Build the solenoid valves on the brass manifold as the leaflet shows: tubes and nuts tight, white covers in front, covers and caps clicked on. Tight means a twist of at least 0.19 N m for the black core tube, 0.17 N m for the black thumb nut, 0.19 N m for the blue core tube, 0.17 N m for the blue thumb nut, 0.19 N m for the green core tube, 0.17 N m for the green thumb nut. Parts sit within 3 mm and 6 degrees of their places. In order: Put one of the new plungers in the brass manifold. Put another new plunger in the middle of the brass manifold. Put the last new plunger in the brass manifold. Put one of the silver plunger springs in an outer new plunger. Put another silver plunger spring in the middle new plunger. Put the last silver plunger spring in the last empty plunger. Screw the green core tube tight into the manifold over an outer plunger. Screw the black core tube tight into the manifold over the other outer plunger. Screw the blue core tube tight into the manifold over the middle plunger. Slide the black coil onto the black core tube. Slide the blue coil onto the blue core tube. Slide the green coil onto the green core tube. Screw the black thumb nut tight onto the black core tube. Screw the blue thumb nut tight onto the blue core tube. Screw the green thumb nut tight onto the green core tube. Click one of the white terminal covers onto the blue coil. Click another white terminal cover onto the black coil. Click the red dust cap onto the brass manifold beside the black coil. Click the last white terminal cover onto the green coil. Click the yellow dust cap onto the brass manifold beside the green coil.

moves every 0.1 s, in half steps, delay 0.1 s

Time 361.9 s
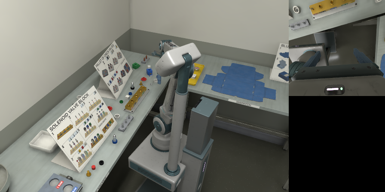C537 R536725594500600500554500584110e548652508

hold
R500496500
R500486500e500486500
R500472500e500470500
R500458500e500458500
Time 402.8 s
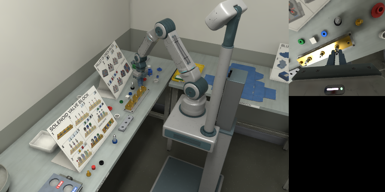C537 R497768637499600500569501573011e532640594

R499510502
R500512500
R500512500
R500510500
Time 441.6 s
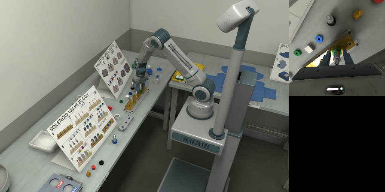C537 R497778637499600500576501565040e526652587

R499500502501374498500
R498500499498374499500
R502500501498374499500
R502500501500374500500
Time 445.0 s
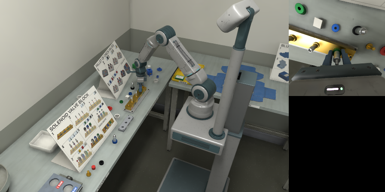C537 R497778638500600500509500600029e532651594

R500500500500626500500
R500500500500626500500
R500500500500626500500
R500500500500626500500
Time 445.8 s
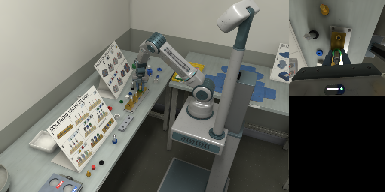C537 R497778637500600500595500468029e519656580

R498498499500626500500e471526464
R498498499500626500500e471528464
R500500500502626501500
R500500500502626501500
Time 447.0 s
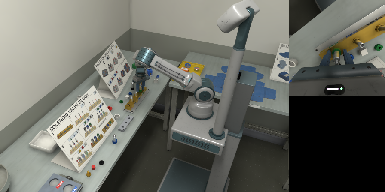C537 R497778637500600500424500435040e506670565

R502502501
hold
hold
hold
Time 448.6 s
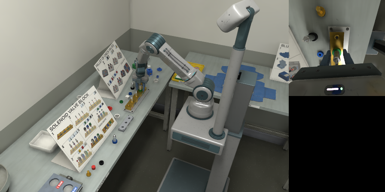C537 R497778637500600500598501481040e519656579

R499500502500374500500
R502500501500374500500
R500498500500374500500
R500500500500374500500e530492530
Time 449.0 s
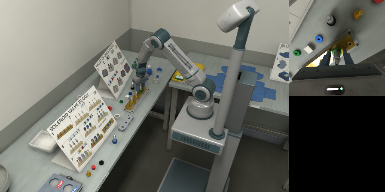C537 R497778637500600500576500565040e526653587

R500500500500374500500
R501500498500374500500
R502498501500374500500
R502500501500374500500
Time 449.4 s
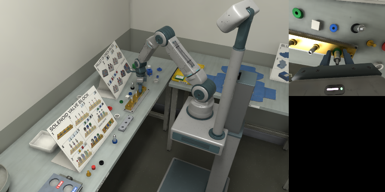C537 R497778637500600500497500600040e532651594

R500500500500374500500
R498500499500374500500
R498500499500374500500
R500502500500374500500
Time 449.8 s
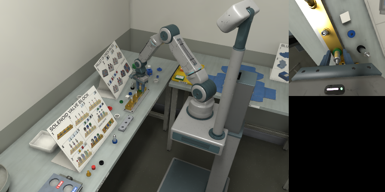C537 R497778637500600500420500559040e539651601

R500502500500374500500e527506531
R500500500500374500500
R500498500500374500500
R502498501500378500500
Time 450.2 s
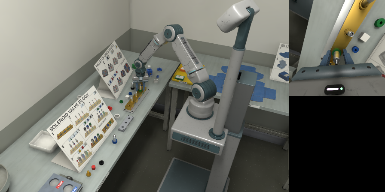C537 R497778637501600500403501474040e545652608

R502500501500402500500
R500500500500432500477
R498500499500464500500
hold
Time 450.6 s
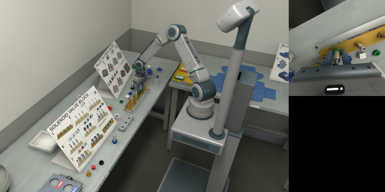C537 R497778637501600501437501422029e551654614

hold
hold
hold
R500500500500550500500
R500500500500600500500
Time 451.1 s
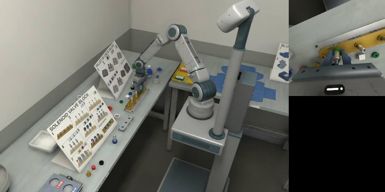C537 R497778637501600500437501422029e552654614

R500500500500624500500
R500500500500626500500
R500500500500626500500
R500500500500626500500
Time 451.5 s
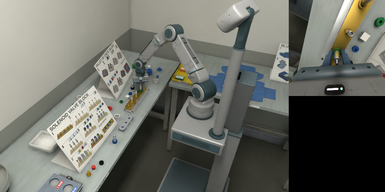C537 R497778637500600500400500498029e546652609

R502500501500626500500e460494458
R502500501501626498500e460496458
R502500501501626498500e463498461
R502500501500626500500
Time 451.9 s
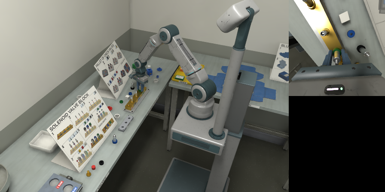C537 R497778638500600500436500577029e539651601

R501500498500626500500
R501500498501626498500
R503500499501626498500
R503500499500626500500
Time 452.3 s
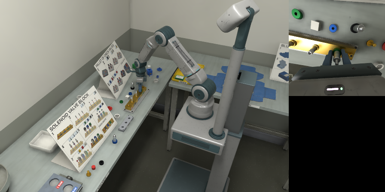C537 R497778638500600500520500598029e532651594

R503500499500626500500
R503500499500626500500
R503500499500626500500
R501500498500626500500
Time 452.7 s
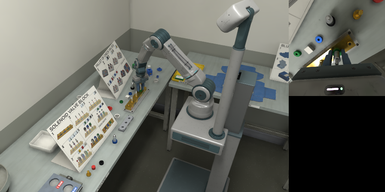C537 R497778637499600500589501545029e525653587

R501500498498626499500e462522459
R501500498500626500500
R501500498500626500500
R501500498500626500500
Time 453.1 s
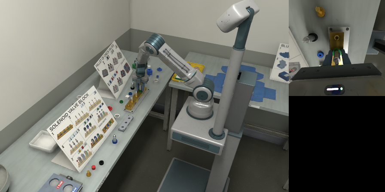C537 R497778637500600501591501458029e518657579

R501500498500628500500
R500500500500628500500
R500500500500626500500
R500500500500626500500
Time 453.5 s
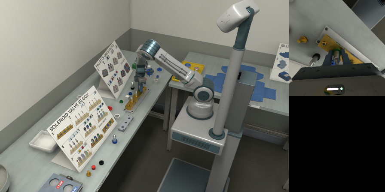C537 R497778637500600500523500403029e512662572

R500500500500626500500e472534466
R500500500500622500500
R498500499500598500500
R500500500500572500500
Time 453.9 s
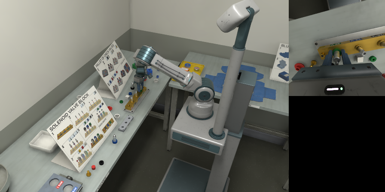C537 R497778637500600500442500419029e507669566

R501500498500540500500
R501500498
hold
hold
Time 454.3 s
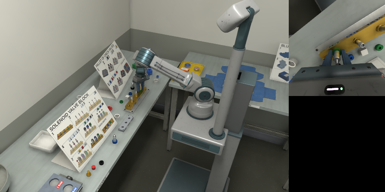C537 R497778638500600500424500435029e505671564

R501500498500522500500
R501500498500546500500
R501500498500556500500
R500500500500550500500e490518488
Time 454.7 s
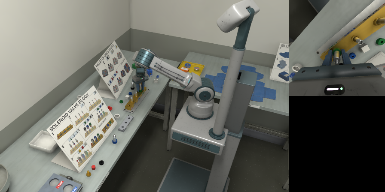C537 R497778637500600501413501451029e505671564

R498500499500532500500
hold
hold
hold
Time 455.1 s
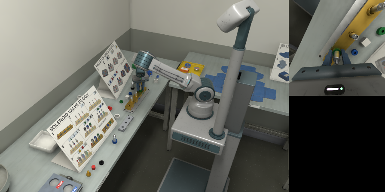C537 R497778637501600501405501468029e503674562

R500500500500502500514
R500500500500502500513
hold
R500500500
R500494500
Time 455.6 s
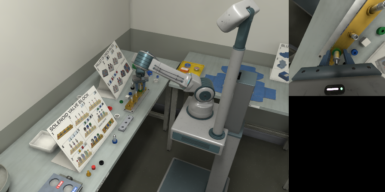C537 R497778637501600501405501469042e503674562

R500480500
R500462500500494500500
R499448502500484500500
R497442503500466500500
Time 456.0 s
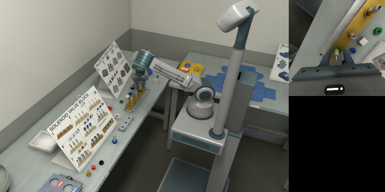C537 R497773637501600501406501466042e504672561

R492444504500444500500
R490452505500422500500
R491460507498402499500
R490466511498392499500e526466522
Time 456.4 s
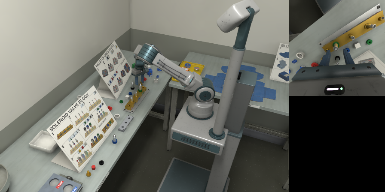C537 R495762638500600501430501429042e509663561

R486470514500388500500e525472524
R485478518500388500500e523476530
R481486523500388500500e521482537
R482498527500388500500e517490542
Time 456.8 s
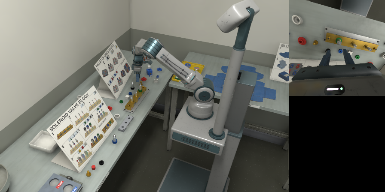C537 R492757641500600501501501400042e514657566

R480508527500388500500e516498544
R480516525500388500500e513504545
R483522524500388500500
R483524524500388500500
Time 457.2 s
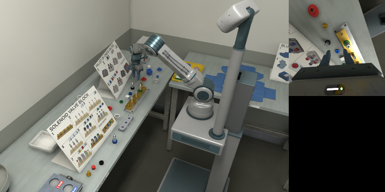C537 R488759646500600501573500431042e517656575

R483524524500388500500
R483524524500388500500
R481526523500388500500
R481524523500392500500
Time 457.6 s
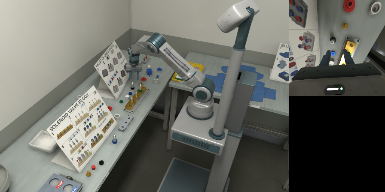C537 R485764651500600500600500504042e520658585

R482520521500398500500
R488516517499416502500e505516532
R491514512499438502500e503514522
R495510507500462500500e502508513
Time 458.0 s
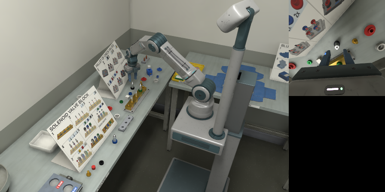C537 R482768656500600500576501565042e522661593

hold
R499500502500496500500
hold
R500500500
R503512499
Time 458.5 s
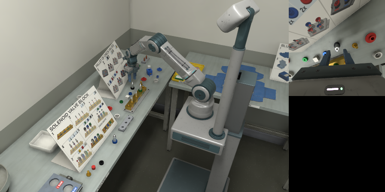C537 R481769656500600500568501573042e522662595

R503532499
R501550498
R500562500
R499562502
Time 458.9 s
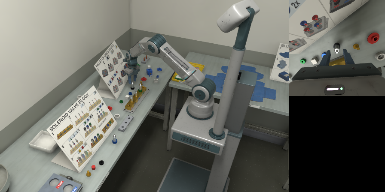C537 R481774656500600499568501573042e521665596

R501556503
R499540502
R500524500
R500510500
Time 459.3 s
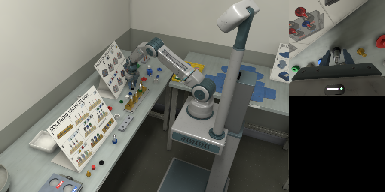C537 R481786656500600499568501573042e519672599

hold
hold
R500500500500500500475
hold
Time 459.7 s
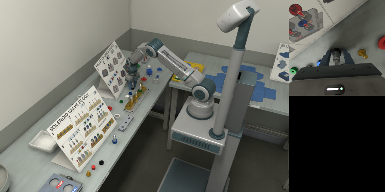C537 R481787656500600500568501573042e519673599

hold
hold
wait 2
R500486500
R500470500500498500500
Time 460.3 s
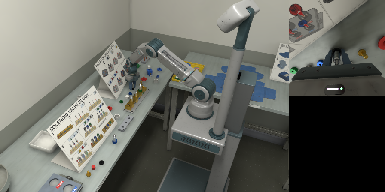C537 R481787656500600499568501573029e519673599

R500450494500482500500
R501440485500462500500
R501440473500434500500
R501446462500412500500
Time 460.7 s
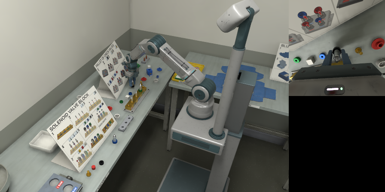C537 R481777655499600500554500584029e521666598

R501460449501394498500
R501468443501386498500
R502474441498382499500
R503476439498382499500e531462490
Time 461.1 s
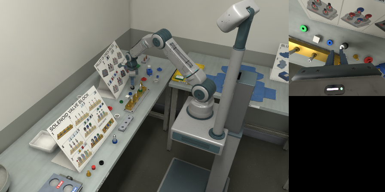C537 R481769644500600500481500598017e528656595

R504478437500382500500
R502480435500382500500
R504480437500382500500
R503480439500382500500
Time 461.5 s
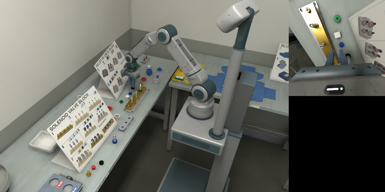C537 R482765631500600500414500551017e535648593

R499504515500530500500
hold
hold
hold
